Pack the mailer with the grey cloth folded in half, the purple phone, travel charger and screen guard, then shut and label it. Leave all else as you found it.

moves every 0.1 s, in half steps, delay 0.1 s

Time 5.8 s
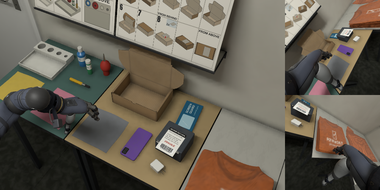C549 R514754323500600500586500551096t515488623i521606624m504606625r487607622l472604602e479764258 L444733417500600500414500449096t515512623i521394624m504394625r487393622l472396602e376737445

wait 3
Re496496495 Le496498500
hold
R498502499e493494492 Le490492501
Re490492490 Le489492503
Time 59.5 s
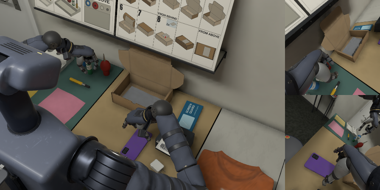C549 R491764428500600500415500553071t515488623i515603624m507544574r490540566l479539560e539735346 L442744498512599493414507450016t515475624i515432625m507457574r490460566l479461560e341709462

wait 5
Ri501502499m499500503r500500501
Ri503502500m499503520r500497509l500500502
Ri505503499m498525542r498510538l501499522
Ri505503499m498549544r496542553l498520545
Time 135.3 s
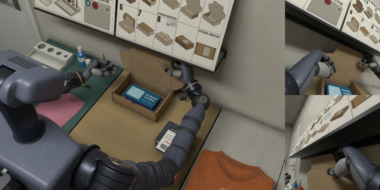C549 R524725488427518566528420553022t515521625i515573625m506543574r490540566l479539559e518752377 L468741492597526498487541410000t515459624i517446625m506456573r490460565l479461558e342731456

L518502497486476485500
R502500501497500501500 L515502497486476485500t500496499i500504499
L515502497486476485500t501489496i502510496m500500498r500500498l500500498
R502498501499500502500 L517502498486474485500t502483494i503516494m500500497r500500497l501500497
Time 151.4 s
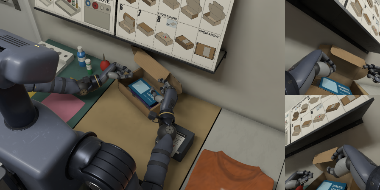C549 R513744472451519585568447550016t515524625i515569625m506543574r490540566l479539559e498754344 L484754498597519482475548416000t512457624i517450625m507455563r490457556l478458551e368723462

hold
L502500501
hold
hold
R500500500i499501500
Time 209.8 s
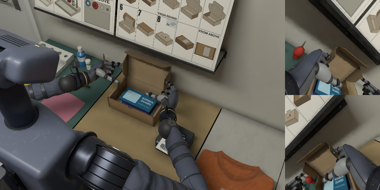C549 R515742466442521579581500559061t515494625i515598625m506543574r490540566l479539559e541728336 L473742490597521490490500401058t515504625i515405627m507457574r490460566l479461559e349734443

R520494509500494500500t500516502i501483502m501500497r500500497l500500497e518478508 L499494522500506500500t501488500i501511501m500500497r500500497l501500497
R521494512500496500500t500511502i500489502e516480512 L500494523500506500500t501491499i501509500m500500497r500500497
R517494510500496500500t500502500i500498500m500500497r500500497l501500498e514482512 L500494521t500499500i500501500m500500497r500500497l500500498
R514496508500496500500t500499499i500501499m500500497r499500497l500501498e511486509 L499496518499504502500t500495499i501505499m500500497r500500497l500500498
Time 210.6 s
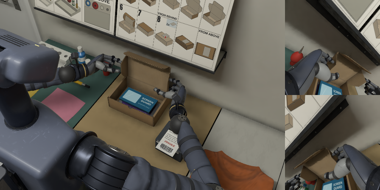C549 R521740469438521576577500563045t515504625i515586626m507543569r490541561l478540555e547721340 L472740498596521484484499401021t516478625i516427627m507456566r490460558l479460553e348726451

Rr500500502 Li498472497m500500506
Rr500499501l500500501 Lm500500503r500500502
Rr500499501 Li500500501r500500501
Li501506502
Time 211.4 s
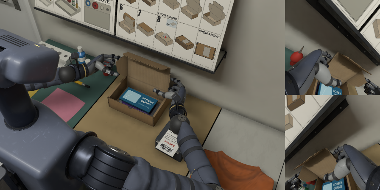C549 R521740469438521576577500563054t515500625i515594625m506543574r490540566l479539559e547721340 L472740497596521484484500401056t515501624i515404625m506457574r490460566l479461559e348726451

R506498513i500499500 L503498511t500499500i500502500
R510496515 L505498515t500499500
R510496515500498500500t500504500i500495500m500500499r500500499e509486517 L504498516
R507496516t500501500i500501500m500500501r500499500e511484518 L505498515
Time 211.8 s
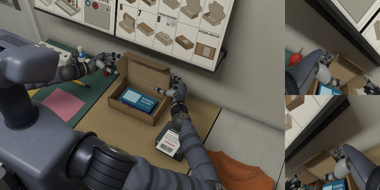C549 R523740471438521575577499564053t515500625i515593625m506543574r490540566l479539559e547720342 L473740500596521484484500401053t515500624i515407625m506457574r490460566l479461559e350726452

R509496517i500502500m500500501 L510496515
R506496517t500498500 L513496514
R503496518 L514496512
R501496519r500501500 L513498510
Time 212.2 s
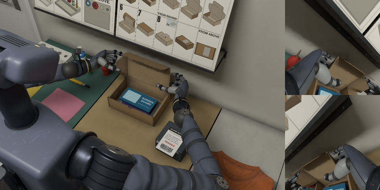C549 R524739475437521575576499565052t515501625i515593625m506543575r490540566l479539559e549718346 L475739503596521484483500401053t515500624i515407625m506457574r490460566l479461559e352725455

R497498517e504490521 L515496506
R494498515e505488519 L516498500
R489496515e503490518 L518498497
R486498513e502492517 L519498495
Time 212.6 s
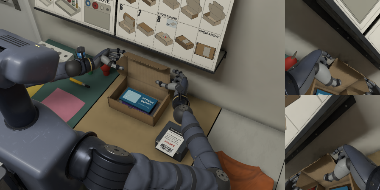C549 R524738479437521575576499565053t515500625i515593625m506543575r490540566l479539559e549716350 L478738505596521484483500401053t515500624i515407625m506457574r490460566l479461559e355724456

R482498511 L518498492
R483500509 L516498488
R482500508 L514498487m500499501
R482500508 L513500489
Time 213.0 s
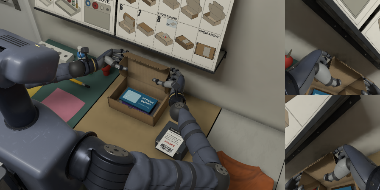C549 R520738481437521575576499565053t515500625i515593625m506543574r490540566l479539559e549715354 L482738503596521484483500401053t515500624i515407625m506457574r490460566l479461559e358726457

R484500504 L512500491
R487500502m499500500 L509500492m500500501
hold
hold
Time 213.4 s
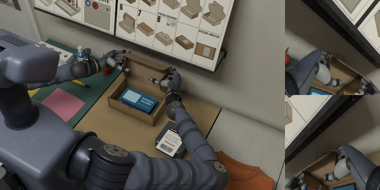C549 R517738482437521575576499565053t515500625i515593625m506543574r490540566l479539559e549716355 L485738501596521484484500401054t515500624i515407625m506456574r490460566l479461559e360727456

L499500497
R497500498 L499500495
R494500494 L495500493m500501500
R493500489m501500500 L493500489
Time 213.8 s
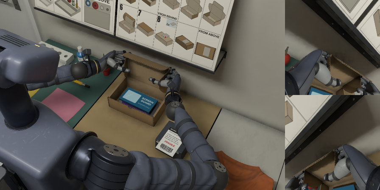C549 R517738482437521575576499565053t515500625i515593625m506544574r490540566l479539559e549716355 L485738500596521484484500401053t515500624i515407625m506456575r490460566l479461559e360727456

R490502485 L493502484
R488502484 L491504483501502498500
R490502485 L493504484
R492504486 L493504484
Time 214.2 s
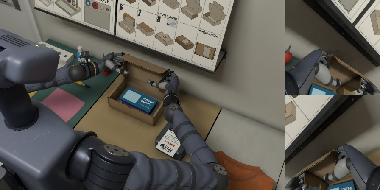C549 R515738479437521575576499565054t515500625i515594625m506544574r490540566l479539559e549716353 L483739498596521483483501401053t515500624i515406625m506457574r490460566l479461559e358729454

R490504485i500499500 L493504484
R490506485 L493506484502500501500e490502494
R492506486501500498500 L493506484503500502500
R492508486502500497500 L493508484504500500500i499501501
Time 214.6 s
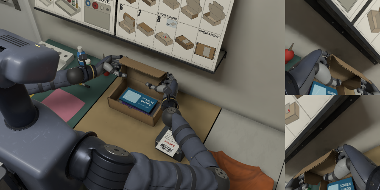C549 R513739476437521575576499565053t515500625i515593625m506544574r490540566l479539559e549717350 L481740494596521483483501402053t515500624i515406625m506457574r490460566l479461559e355730452

R492510486502500497500 L493510484m500499500
R491512488502500497500 L495512485502500501500
R493512489502500497500m499500501 L495512485503500502500i500503500
R493510489 L494512487504500500500m500500501
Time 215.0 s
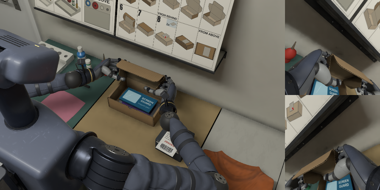C549 R512742473438522575576496565053t515500625i515593625m507543574r490540566l479539559e548719348 L479742491596522484483504402054t515500624i515405626m506456574r490460566l479461559e354732449

R493512489499500497500 L494514487
R493512489500500496500 L496514486502500501500
R493512489500500496500t500499499i500501500 L496514486503500502500t500501500i499501500
R493512489500500496500 L494514487503500502500m500500501
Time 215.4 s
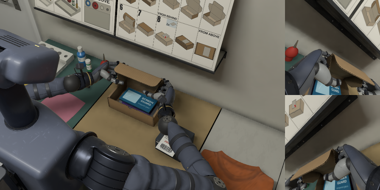C549 R510744470438523575576494565053t515500625i515593625m506543574r490540566l479539559e547721345 L478744489596523485483507402054t515500624i516406625m506456574r490460566l479461559e353734445

R493512489t500499500m501500501 L494516487502500501500
R494512490502500497500i499500500 L495516488503498502500
R493514492502500497500i499501500 L495516488t500501500i499501501
R493514492500502496500t500499500 L497516489502500501500i498501501
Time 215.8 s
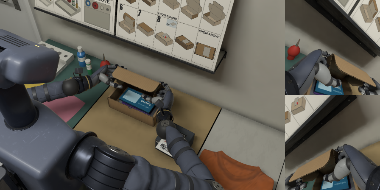C549 R509747468439525575576491565055t515499624i515595625m506543574r490540566l479539559e546723343 L476747486596525486483510402055t515501624i516405625m506456574r490460566l479461559e352736441

R493514492m500501501 L497518489503500502500t500501500i498501501
R493516492501500498500 L497518489
R493516492502500497500t500499500i500500501 L497518489502500501500t500501500
R494514494502500497500 L499518490503500499500i499504500
